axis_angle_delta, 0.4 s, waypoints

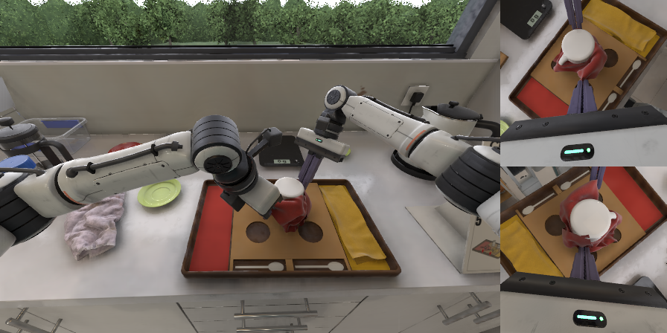R 548 -171 55, -29 33 -90, 74 67 0, 2. L 447 -53 90, 28 -32 -91, -75 -67 0, 2. Base. Head -3 39. Camera 155 -4 465, 78 -4 -63, -5 -100 0

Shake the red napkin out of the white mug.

right position: 0.1 -0.1 -0.4; rotation: -0.87 -0.47 -0.13 0.7; gripper: 0.0
left position: -0.8 0.9 -3.1; rotation: -0.77 -0.64 0.01 3.1; gripper: 0.0
base: 0.0 0.0 0.0
